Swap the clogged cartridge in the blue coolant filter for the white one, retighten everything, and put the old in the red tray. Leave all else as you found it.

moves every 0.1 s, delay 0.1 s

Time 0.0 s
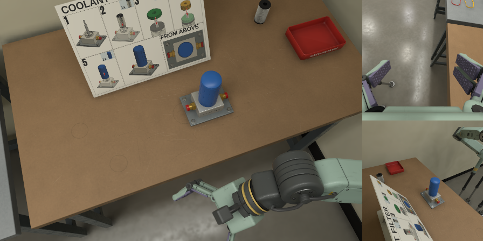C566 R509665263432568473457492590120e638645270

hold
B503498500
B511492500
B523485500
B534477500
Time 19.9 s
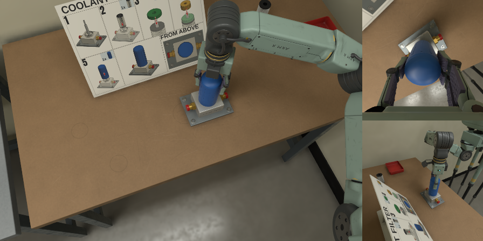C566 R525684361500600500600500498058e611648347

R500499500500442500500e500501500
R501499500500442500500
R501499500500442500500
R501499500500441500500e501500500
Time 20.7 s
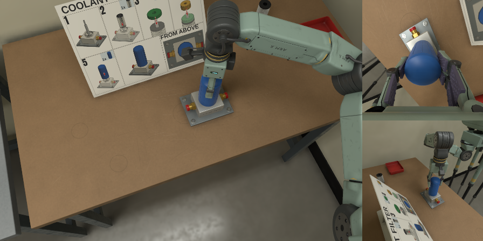C566 R525684361500600500493500600058e610650347

R501499501500442500500e500503501
R501499501500442500500e501497499
R500499501500441500500
R500499501500443500500e500501500
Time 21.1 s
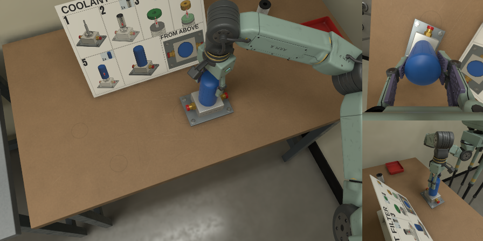C566 R525684360500600500428500569058e610650347

R500499501500443500500e501498499
R500499501500441500500
R500499501500442501500e500502501
R500499501500441501500e502497499
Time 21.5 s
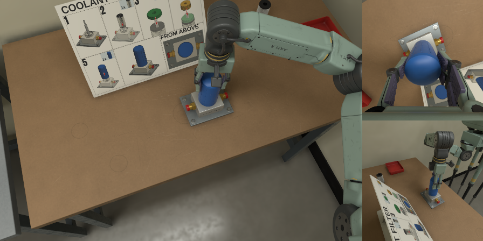C566 R525684360500600500401500484058e610650347

R500499501500445501500
R500499501500465501500
hold
R499500501500497501500
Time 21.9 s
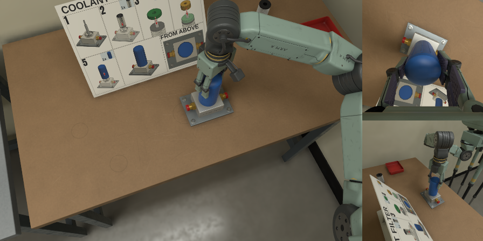C566 R525684361500600500428500431058e610650347

hold
hold
R500500501500501501515
R500500501500501501511
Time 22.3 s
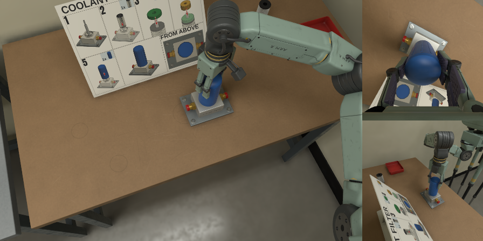C566 R525684361500600500430500428058e610651347

hold
hold
R499500499500504500500
R499500499500523500500
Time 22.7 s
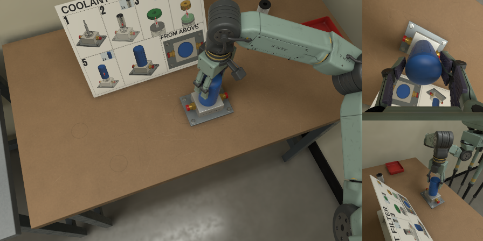C566 R525684361500600500429500429069e610651347

R500500500500544500500
R501499500500555500500
R500500500500559500500
R500500500500559500500e503483493
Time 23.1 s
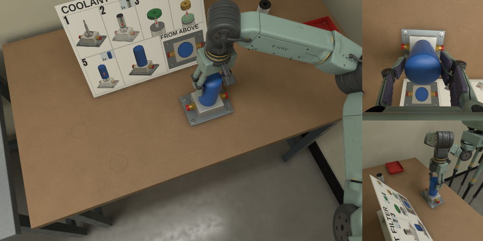C566 R525683361500600501402500482069e611646346

R500500500499559500500
R501499500499559500500
R500500500500557501500e501495498
R500500500500559500500
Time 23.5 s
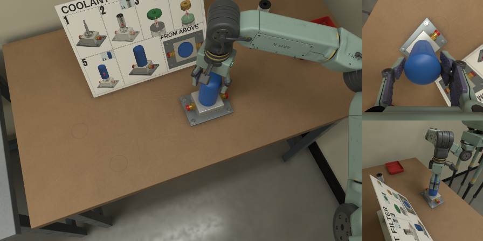C566 R525683361500600500422500562069e612640343

R500500500500558500500e500501500
R500499500500558500500e500502501
R500501500500559500500e501501500
R500500500500558500500e500502501
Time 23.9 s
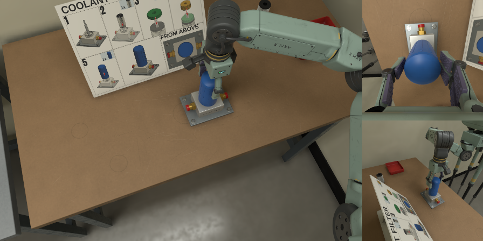C566 R525683361500600500492500600069e612640343

R500500500500558500500
R499500500500558500500e499502501
R500500500500558500500
R500500500500558500500e501501500
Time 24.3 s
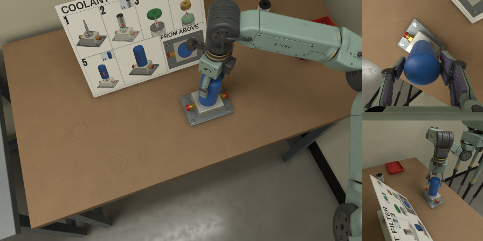C566 R525683361500600500569500572069e612640343

R500499500500558500500e501500500
R500500500500557500500e500504502
R500501500500557500500e500501501
R500500500500558500500e501499499
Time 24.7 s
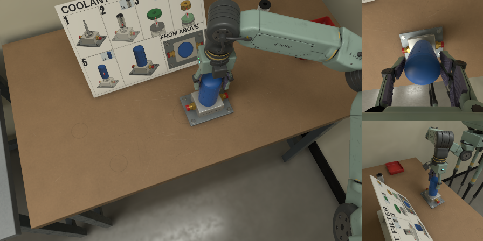C566 R525683361500600500600500508069e612640343

R500499500500559500500e500500500
R500500500500559500500
R500501500500554500460
R500500500500535500460
